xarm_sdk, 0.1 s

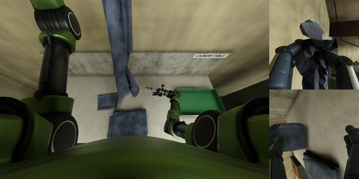R 508 -165 142, 35 74 -57, -9 -59 -81, 126, tips 0 -75 146, 12 74 147, -12 74 147. L 478 67 1260, 34 -77 53, -92 -40 0, 0, tips 0 8 142, 12 -10 145, -12 -8 144. Base. Head 0 63. Camera 99 0 984, 45 0 -89, 0 -100 0
right.set_servo_cartesian([507.6, -165.2, 141.9, -125.5, -8.2, -19.9])
right.set_gripper_position(850)
right.move_thumb(0.0, -74.8, 145.8)
right.move_index(11.5, 73.7, 146.6)
right.move_middle(-11.5, 74.2, 146.7)
left.set_servo_cartesian([478.2, 67.3, 1260.3, -0.2, -57.8, 113.8])
left.set_gripper_position(0)
left.move_thumb(0.0, 8.1, 141.9)
left.move_index(11.5, -10.3, 144.8)
left.move_middle(-11.5, -7.9, 143.5)
base.move(0.0, 0.0, 0.0)
head.move(0.1, 63.0)

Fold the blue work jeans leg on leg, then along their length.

right.set_servo_cartesian([507.4, -165.2, 142.0, -125.5, -8.2, -19.9])
right.move_thumb(0.0, -74.5, 145.6)
right.move_index(11.5, 73.7, 146.7)
right.move_middle(-11.5, 73.9, 146.9)
left.set_servo_cartesian([476.0, 66.4, 1261.7, -0.1, -57.6, 113.8])
left.move_thumb(0.0, -8.4, 133.2)
left.move_index(11.5, 4.1, 138.0)
left.move_middle(-11.5, 4.6, 138.2)
base.move(-0.1, 0.0, 0.0)
